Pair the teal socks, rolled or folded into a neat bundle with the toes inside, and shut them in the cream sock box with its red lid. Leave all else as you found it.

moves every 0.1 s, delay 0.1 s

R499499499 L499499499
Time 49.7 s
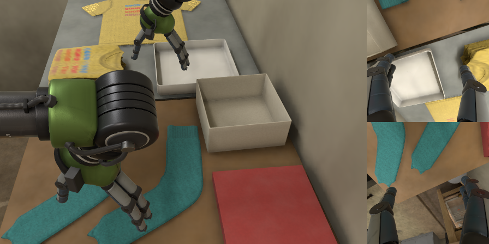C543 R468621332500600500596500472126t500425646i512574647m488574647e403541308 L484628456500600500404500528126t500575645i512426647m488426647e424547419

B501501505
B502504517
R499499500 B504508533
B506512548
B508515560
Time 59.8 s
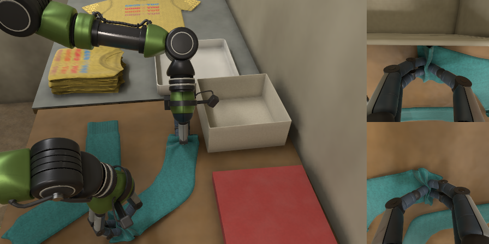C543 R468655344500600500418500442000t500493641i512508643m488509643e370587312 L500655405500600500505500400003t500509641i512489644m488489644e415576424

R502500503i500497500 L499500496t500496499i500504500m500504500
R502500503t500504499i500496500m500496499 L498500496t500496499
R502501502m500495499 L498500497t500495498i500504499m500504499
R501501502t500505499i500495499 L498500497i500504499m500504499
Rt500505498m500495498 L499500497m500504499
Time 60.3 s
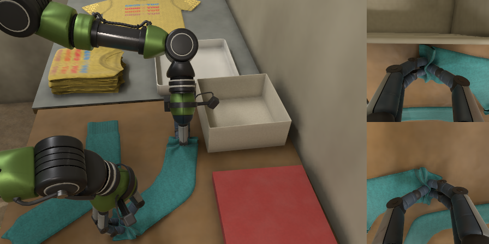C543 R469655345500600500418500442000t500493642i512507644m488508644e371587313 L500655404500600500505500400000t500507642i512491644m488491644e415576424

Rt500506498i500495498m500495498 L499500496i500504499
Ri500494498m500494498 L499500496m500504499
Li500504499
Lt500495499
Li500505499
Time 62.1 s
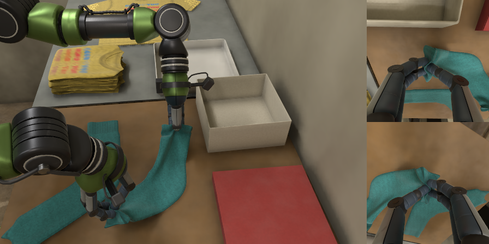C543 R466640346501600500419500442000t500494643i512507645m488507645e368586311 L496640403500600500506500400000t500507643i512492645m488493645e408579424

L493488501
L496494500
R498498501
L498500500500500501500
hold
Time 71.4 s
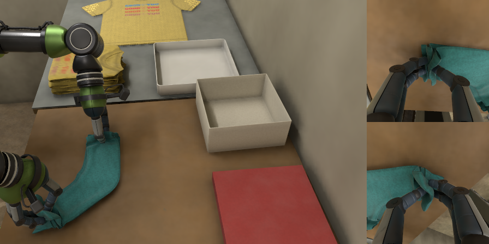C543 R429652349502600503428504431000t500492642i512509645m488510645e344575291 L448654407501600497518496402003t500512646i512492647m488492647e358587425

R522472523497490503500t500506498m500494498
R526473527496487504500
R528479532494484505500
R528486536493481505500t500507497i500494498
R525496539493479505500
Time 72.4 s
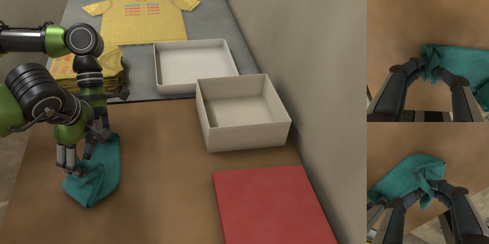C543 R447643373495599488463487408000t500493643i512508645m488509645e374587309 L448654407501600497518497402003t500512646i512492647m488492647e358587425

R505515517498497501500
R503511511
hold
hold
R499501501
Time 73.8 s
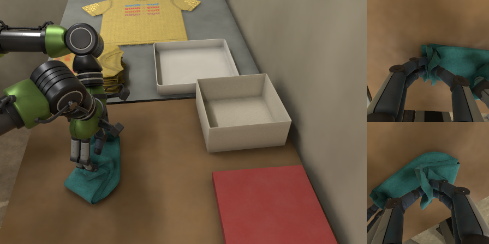C543 R449648380495599485468484407008t500487644i512512645m488512646e381587314 L448654407501600497518496402003t500512646i512492647m488492647e358587425

R503467486507498497500t500494501i500506501m500506501 L499500500
R509463472508496497500t500489500i500511500m500511500 L499497499
R515464457507493498500t500496500i500504500m500504500 L500494496500501500500
R522467441505490499500t500489500i500511500m500511500 L501488492500502500500
R526469431504488499500t500497500i500504500m500504500 L502483488500503500500
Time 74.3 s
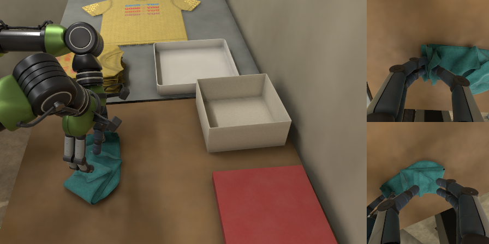C543 R453635370498600494472494404034t500474645i512525647m488525647e376587311 L448653407501600497517496402003t500512646i512492647m488492647e358587425

R529471425503487499500t500490500i500511500m500510500 L502477482501504500500
R530472423503486499500t500497500i500504500m500504500 L503474476502506500500
R530473424502486499500t500489500i500511500m500511500 L504472469504509500500
R528474428502487500500t500497500i500503500m500504500 L505473463505511500500
R523479440501489500500t500490500i500510500m500510500 L505477458507514500500
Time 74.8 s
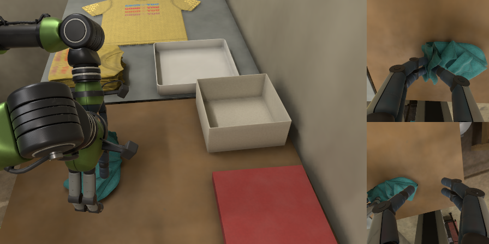C543 R464623341500600500490500401057t500462646i512537647m488537647e376587315 L450644398501600499509499400003t500512646i512492647m488492647e360587426

R517484455500492500500t500489500i500511500m500510500 L503482455508516500500
R509491473m500509500 L499490454508519500500
Rt500495500 L495498454508520500500
L492507458507519500500
L491514463506516499500
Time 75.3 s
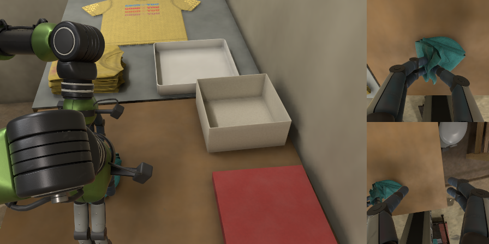C543 R470618327500600501499501400079t500451646i512548647m488547647e386587315 L451638380502599511486511402003t500512645i512492647m488492647e370587425

L491518471505511499500
L492518478503507499500
L495515485502503499500
L496511490t500486494
Lt500489496i500508496m500508496
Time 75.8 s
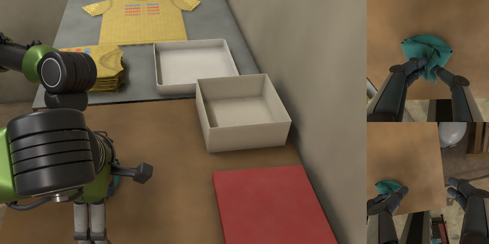C543 R470618327500600500499500400079t500451646i512548647m488547647e386587315 L448644370505599516474517405002t500511645i512492647m488492647e375587422

L498501498t500497498i500501498m500500498
L499494500499500500500t500508500i500491499m500490499
L499488501498500501500t500503500i500496499m500495499
L499481501495500501500t500511500i500488500m500487500
L499475502493500502500t500505500i500494500m500494500
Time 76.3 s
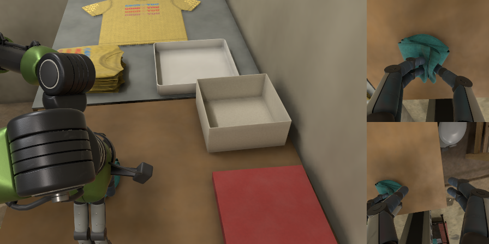C543 R470618327500600500499500400079t500451646i512548647m488547647e386587315 L448643369504599516473516405013t500516645i512486646m488486646e375587422

L499474503492500502500t500511500i500488500m500489500
L500477504493499502500t500504500i500496500m500496500
L500484506494498502500t500511500i500489500m500489500
L501489506496498501500t500504500i500496500m500496500
L501492507497498501500t500511500i500489500m500489500
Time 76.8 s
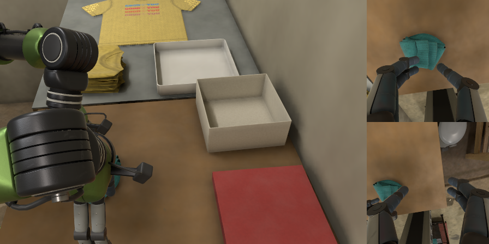C543 R470618327500600500499500400079t500451646i512548647m488547647e386587315 L448635370502600506474506404039t500529645i512473646m488473646e374587423

L501494507498498500500t500504500i500496500m500496500
L501494507497497501500t500511500i500489500m500489500
L501495507t500503500i500496500m500496500
L500495507497497501500t500510500i500489500m500489500
L500495507t500503500i500496500m500496500
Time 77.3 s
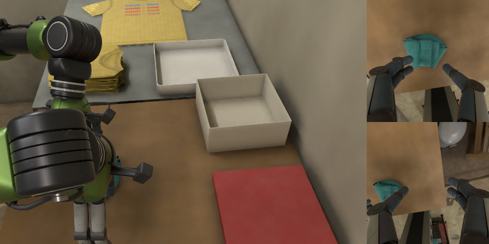C543 R470618327500600500499500400079t500451646i512548647m488547647e386587315 L449632372501600502477502403059t500539645i512463646m488463646e374587424

L500496506498498500500t500511500i500489500m500489500
L500497504t500516500i500484500m500484500
Lt500523500i500479500m500480500
Lt500523500i500478500m500478500
Lt500515500
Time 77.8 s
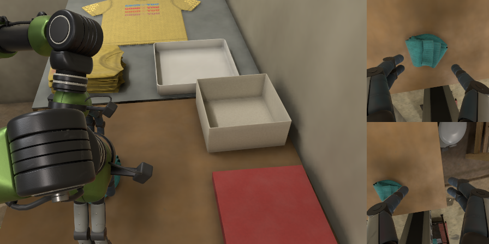C543 R470618327500600500499500400079t500451646i512548647m488547647e386587315 L449631374500600500479500402104t500562646i512440647m488441647e373587424

Lt500509500i500490500m500490500
Li500495500m500495500
Lt500502500
L498503501
L498509502
L497520503
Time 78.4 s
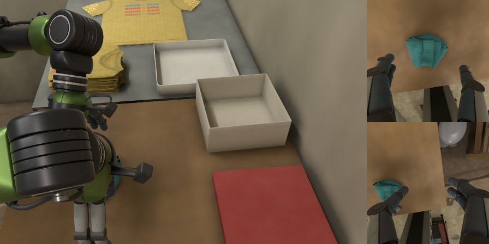C543 R470618327500600500499500400079t500451646i512548647m488547647e386587315 L449631374500600500479500402126t500575646i512426647m488426647e373587424

L496531504
L496540503
L496545503
L497544502500499500500
L497538502
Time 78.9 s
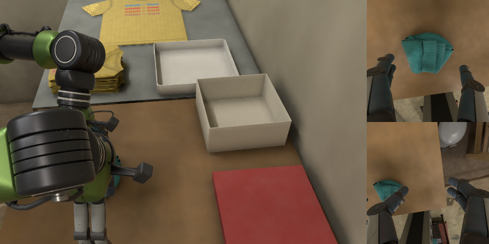C543 R470618327500600500499500400079t500451646i512548647m488547647e386587315 L449643375500600500479500402126t500575646i512426647m488426647e371587425

L498529501
L499519500
L499511500
hold
hold
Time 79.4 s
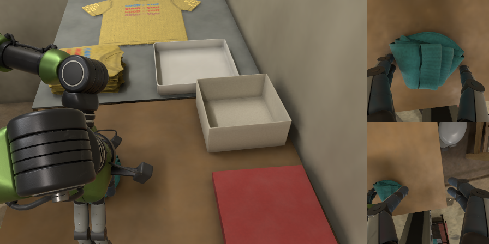C543 R470618327500600500499500400079t500451646i512548647m488547647e386587315 L448654375500600500480500402126t500575646i512426647m488426647e371587425

hold
Lt500492500i500508500m500508500
Lt500488500i500512500m500512500
Li500510499m500511499
Lt500490499i500510499m500510499
Lt500490499i500511499m500511499
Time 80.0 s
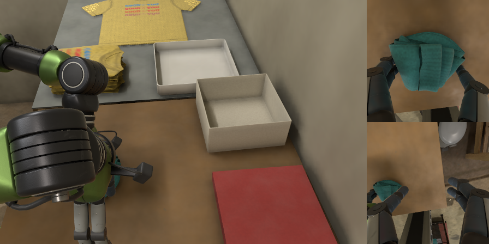C543 R470618327500600500499500400079t500451646i512548647m488547647e386587315 L448654375500600500480500402110t500564646i512437647m488438647e371587425

Lt500489500i500512500m500512500
Lt500489500i500513500m500513500
Lt500488500i500513500m500513500
Lt500489500i500512500m500513500
Lt500488500i500512500m500512500
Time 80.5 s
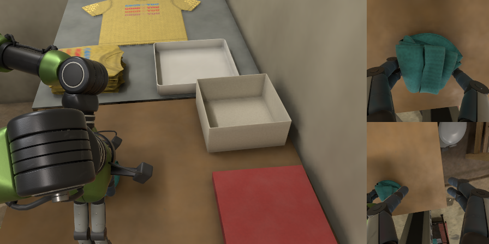C543 R470618327500600500499500400079t500451646i512548647m488547647e386587315 L448654375500600500480500402076t500548646i512454646m488455646e371587425

Lt500488500i500512500m500512500
Lt500488500i500512500m500512500
Lt500488500i500512500m500511500
Lt500493500i500505500m500505500
Lt500494500i500505500m500505500
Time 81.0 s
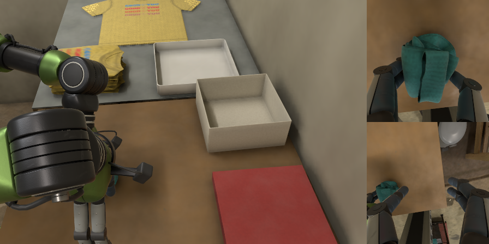C543 R470618327500600500499500400079t500451646i512548647m488547647e386587315 L448654375500600500480500402043t500531646i512471647m488472646e371587425

Lt500497499i500502500m500502500
Lt500492498i500506499m500506499
Lt500487496i500510498m500510498
Lt500487496i500511497m500511497
Lt500490497
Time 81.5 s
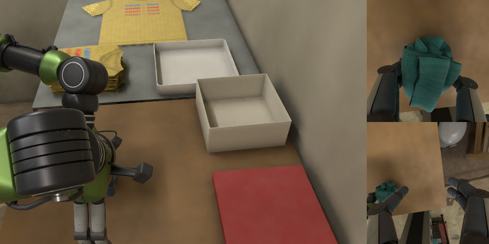C543 R470618327500600500499500400079t500451646i512548647m488547647e386587315 L448654375500600500480500402027t500522644i512478646m488478646e371587425

Lt500496499i500504499m500505499
Lt500499500i500501500m500502500
Lt500501501i500500501m500501501
Lt500502502i500500501m500500501
Li500500501
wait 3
R504497501501499500500 L499497501
R511494502 L499494501m500501500
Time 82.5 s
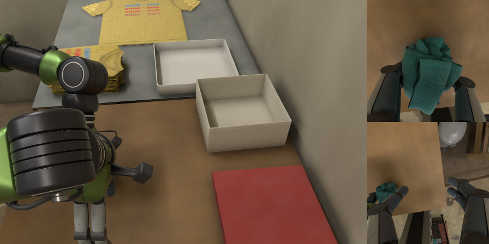C543 R470618327500600500499500400079t500451646i512548647m488547647e386587315 L448654375500600500480500402023t500521645i512480647m488481646e371587425

R522489503503499499500 L501486502
R533484504504498499500 L505478503
R543479504505498498500 L511469507500498500500
R551475505506497498500 L517461511500497500500
R556472505506497498500 L526456516500495500500t500499500
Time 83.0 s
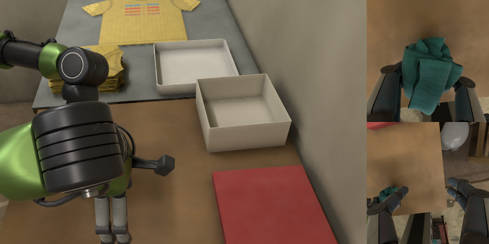C543 R479614328501600504501504400079t500451646i512548647m488547647e396586314 L450648376500600500480500402023t500521645i512480647m488480647e372587425

R558471505507497498500 L534455520500494500500
R559471505507498498500 L543457525500493500500
R558471505507498498500 L550460529500492500500
R558471506506498498500 L556464533500490500500t500499500
R558470506506497498500 L560469536500489500500
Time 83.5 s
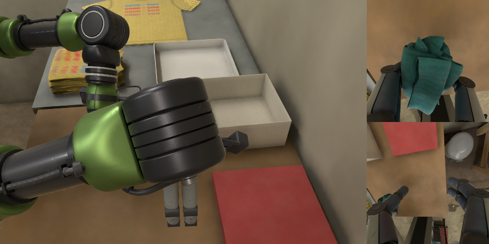C543 R500604330503599512504512401079t500451646i512548647m488547647e420579312 L462633383500600500487500401024t500521646i512480647m488480647e381587422

R558470506506497497500 L563475538500489500500
R558470506507497497500 L565481539501489500500
R558471506507498497500 L567487539501489500500
R557471506507498498500 L568492540501488500500
R553473505506498498500 L568495540500488499500
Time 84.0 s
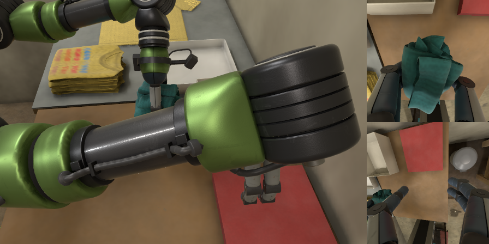C543 R527591332504597522509522403079t500451646i512548647m488547647e442566310 L489622398499600500504500400024t500521646i512480647m488480647e403581423

R546475505506498498500 L568497541500488499500
R535481504 L568498540500488499500
R523486503503500499500 L567498540500488499500
R512491502 L562498537500489499500
L555498533500490499500
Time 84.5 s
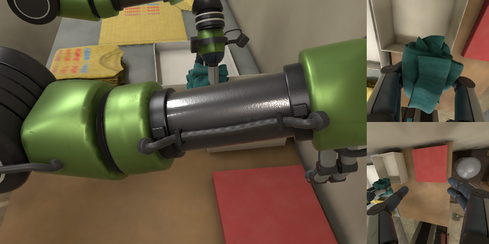C543 R544583334505596529511528405079t500451646i512548647m488547647e458549308 L515621412499600500518500402024t500521646i512480647m488481647e427568428

L541498525501493499500
L528498518501495499500
L514499510
L505499505
L500499502500499499500
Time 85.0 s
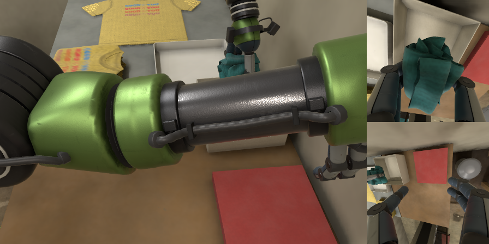C543 R547582334505595530511529405079t500451646i512548647m488547647e459548308 L535621424499600500530500405024t500521646i512480647m488481647e443552432

hold
hold
L497499500500500499500
hold
hold
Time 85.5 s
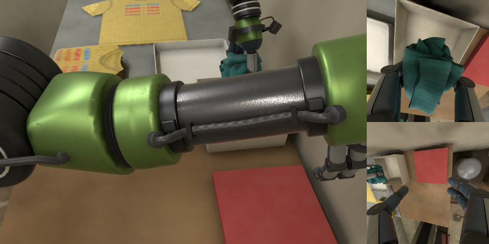C543 R547582334505595530511529405079t500451646i512548647m488547647e459548308 L536621424500600500530500405023t500521646i512480647m488481647e444551433

hold
R498501501 L497500500
R498506501e506498500 L497505500e508495501
R498514501e506506500 L497513500e508504501
R498523501e506514500 L497522500e508511501
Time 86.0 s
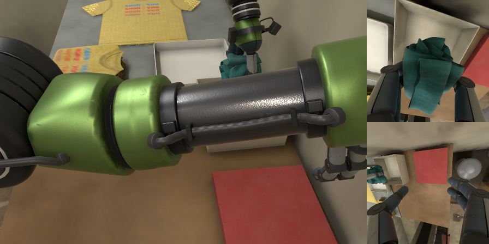C543 R547583334505595530511529405079t500451646i512548647m488547647e459548308 L536622424500600500530500405023t500521646i512480647m488481647e443552433

R498530501e505519500 L497529500e510514501
R498532500e505520500 L497531500e510514501
R498530500e505520500 L497530500e509514501
R498526500e506519500 L496526500e508516501
R498525501e506519500 L496524501e508516501
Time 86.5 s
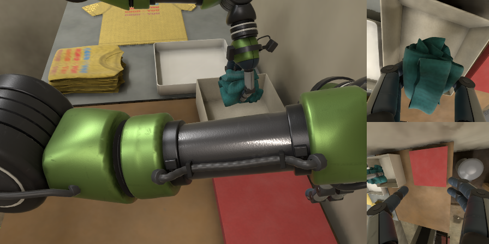C543 R547595334505595530511529405079t500451646i512548647m488547647e459558308 L536633424500600500530500405023t500521646i512480647m488481647e444561433

R498525501e506519500 L496524501e508516501
R498526501e505519500 L497525501e508516501
R498525501e505520500 L497525500e508516501
R498525501e505520500 L497525500e508517501
R498525501e505520500 L497525500e508517501
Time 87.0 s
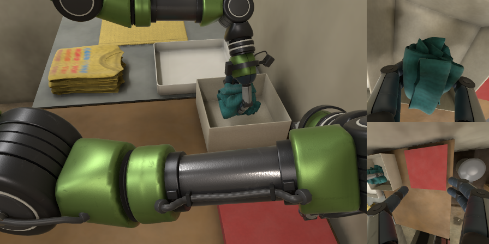C543 R547605334505595530511529405079t500451646i512548647m488547647e459568308 L536644424500600500530500405023t500521646i512480647m488481647e444571433

R497525501e505520500 L497525500e507518501
R497522501e506520500 L497521500e507519501
R498516501e506515500 L497515500e506515501
hold
hold
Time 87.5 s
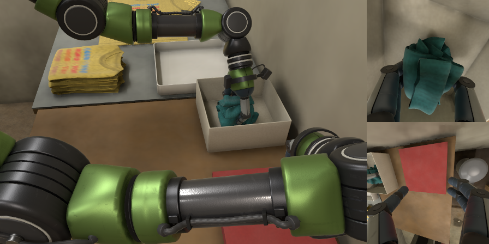C543 R547614334505595530511529405079t500451646i512548647m488547647e459579308 L536653424500600500530500405023t500521646i512480647m488481647e444582433

hold
hold
R498500500
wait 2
Lt500510503i500490503m500490503
Lt500529504i500471504m500471504
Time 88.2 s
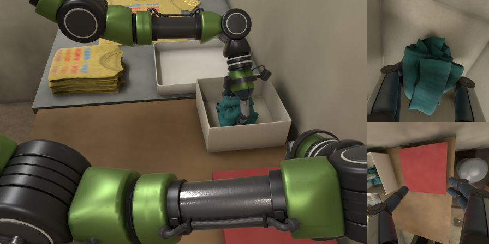C543 R547614334505595530511529405079t500451646i512548647m488547647e459580308 L536653424500600500530500405023t500521646i512480647m488481647e443584432

Lt500543500i500454500m500454500
Lt500540496i500462497m500462497
Lt500526496i500474496m500473496
Lm500488497
Lt500504499
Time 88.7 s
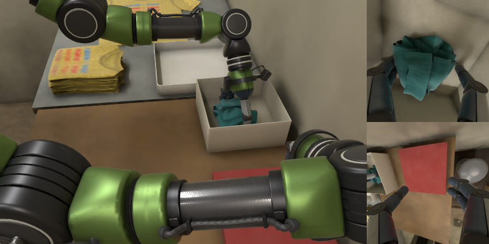C543 R547614334505595530511529405079t500451646i512548647m488547647e459580308 L536653424500600500530500405119t500569646i512433648m488433648e443584432

hold
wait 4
L497496500
L497492500
L497484500
L497477501t500499500i500501500m500501500
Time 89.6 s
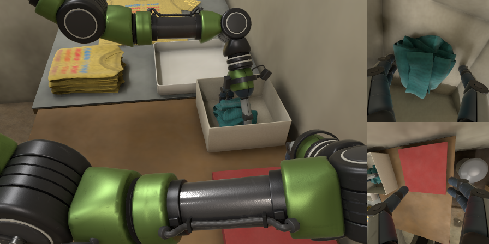C543 R547614334505595530511529405079t500451646i512548647m488547647e459580308 L536652424500600500530500405126t500573645i512428647m488428647e443584432

L497468501
L498460500t500497500i500502500m500503500
L498454497499500500500t500497501i500501500m500502501
R498499501 L499450492499501500500t500493502i500504501m500505501
L500453482497502499500t500496500i500504500m500504500
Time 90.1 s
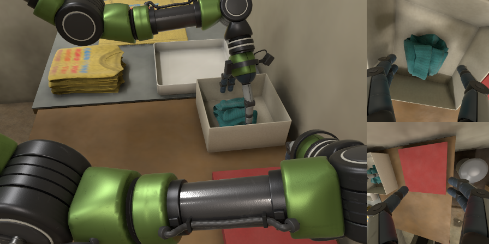C543 R547614334505595530511529405079t500451646i512548647m488547647e459580308 L535642424500600500530500405123t500571646i512430647m488431647e442585432

L502458470496504498500i500507499
R498499501 L504467456493506496500t500498499i500502499m500503499
L506474445492507495500t500494499i500505499m500506499
R498499501500499499500 L507479437490508494500t500496500i500504500m500504500
L508481433490508494500t500494500i500507500m500507500
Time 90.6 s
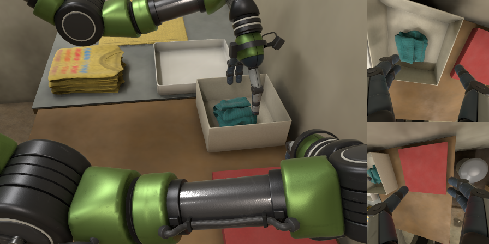C543 R547614334505595530511529405079t500451646i512548647m488547647e459580308 L537624411504600494525493403109t500563646i512437647m488438647e444584428

R498499502 L508482431489509495500
L508483431489509495500t500493500i500507500m500507500
L507484437490508495500t500496500m500505500
L506486444491506496500t500496500i500505500m500505500
L504489456492505497500t500496500i500505500m500505500
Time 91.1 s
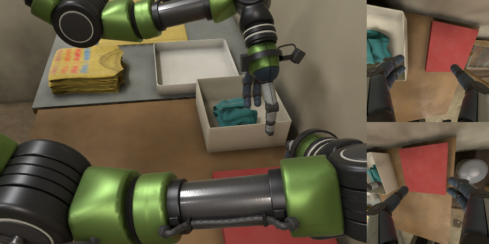C543 R547614334506595530512529405079t500451646i512548647m488547647e459580308 L541617384509597479512478403092t500555646i512446647m488447647e447579419

L502492468494503498500t500496500i500505500m500504500
L500495482496502498500t500496500
Lt500497500i500503500m500503500
Li500501500m500501500
hold
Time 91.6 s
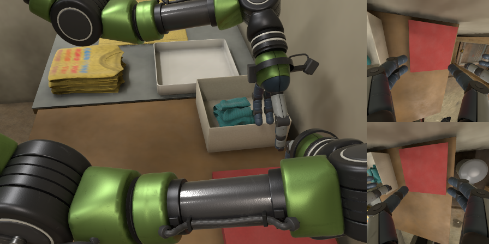C543 R547614334506595530512529405079t500451646i512548647m488547647e459580309 L543614371511595472507471405081t500550646i512452647m488452647e449575415

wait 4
R497498502 L497498502
hold
hold
L497499501
hold
hold
L497500501
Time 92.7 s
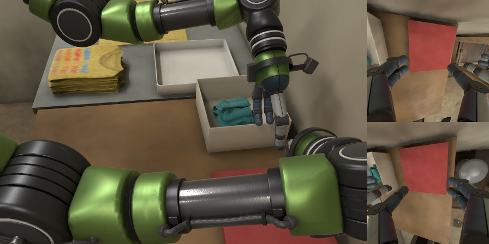C543 R547614335506595530512529405079t500451646i512548647m488547647e459580309 L543614371511595472507471405080t500549646i512452647m488452647e449576415

R498503501e506496500 L497503501e505495500
R498510501e506503500 L498510501e505502500
R498519501e505511500 L498519501e506510500
R498528501e505517500 L498528501e505516500
R498530501e505519500 L498530501e505518500
R498529501e505519500 L498529501e505518500
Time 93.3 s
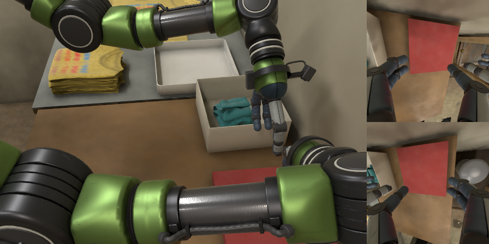C543 R547618335506595530512529405079t500451646i512548647m488547647e459585309 L543618371511595472507471405080t500549646i512452647m488452647e449580415

R498527501e505519500 L498527501e505518500
R498526501e505519500 L497525501e505518500
R498525500e505519500 L498525501e505518500
R498525500e505519500 L498525501e505518500
R498524500e505519500 L498524501e505518500
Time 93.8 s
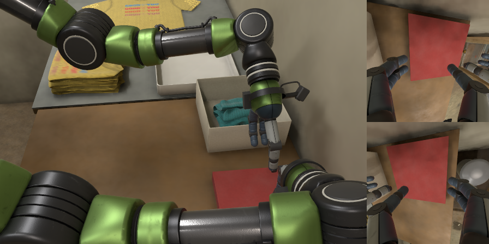C543 R547631335506595530512529405079t500451646i512548647m488547647e459595309 L543630371511595472507471405080t500549646i512452647m488452647e448591415

R498523501e505519500 L498524501e505518500
R498520501e506518500 L498520501e505518500
R498513501e506514500 L498514501e506513500
hold
hold
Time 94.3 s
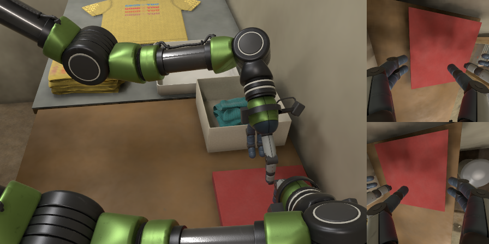C543 R547640334506595530512529405079t500451646i512548647m488547647e459605309 L543640371511595472507471405080t500549646i512452647m488452647e449601415

R498500501
hold
hold
hold
R498505501 L497505500
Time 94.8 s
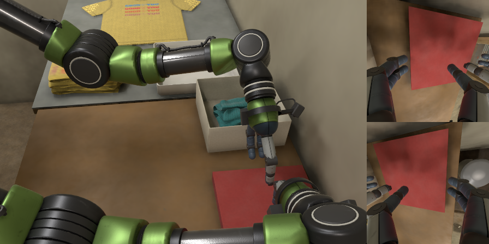C543 R547640334506595530512529405079t500451646i512548647m488547647e459606309 L543640371511595472507471405080t500549646i512452647m488452647e449602415

R498510501 L498511500
R498519501 L498520500
R499526502500500501500 L499525500
R498526503 L498525499
R498521504 L498521498
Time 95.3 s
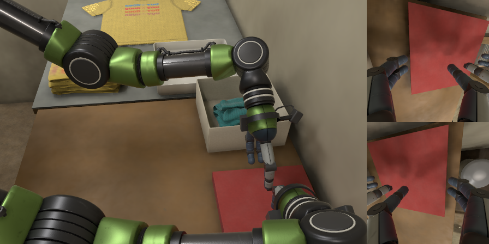C543 R547645335506595530512529405079t500451646i512548647m488547647e459607309 L543645371511595472507471405080t500549646i512452647m488452647e449602415

R497512505 L498513496
R497504506 L498505495
R497495506 L498494495
R498486506 L498486496
R498474505 L498473497i500501500
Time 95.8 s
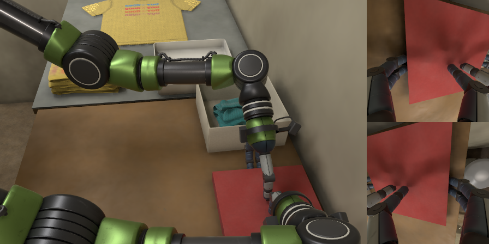C543 R547650336505595530512529405080t500451646i512549647m488549647e458607309 L543651369511595472507471405081t500549646i512451647m488451647e449602414

R498462504i500497500 L498462499i500502500
R498452504i500496500m500496500 L498452500i500503500m500504500
R497447506i500495500 L497447503i500504500
R496450516m500495500 L496450512i500505500m500505500
R495457529i500494500m500494500 L495457525m500506501
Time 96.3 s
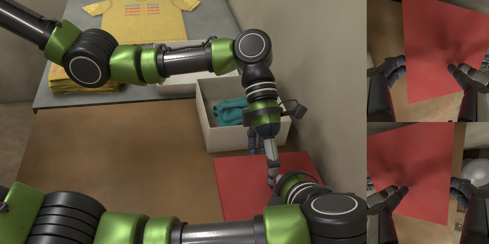C543 R547637337505595530512529405083t500451646i512551646m488551647e460605310 L543637369511595472507471405083t500549646i512449646m488449646e450600414

R493471546500499500500 L493471543i500506501
R492483561i500493500m500493500 L491483557i500507501m500507501
R491491571i500493500 L489492568500499501500
R490495576501499500500i500493500m500493500 L488495572i500507500m500508500
R489497578i500492500m500493500 L488497574i500508500
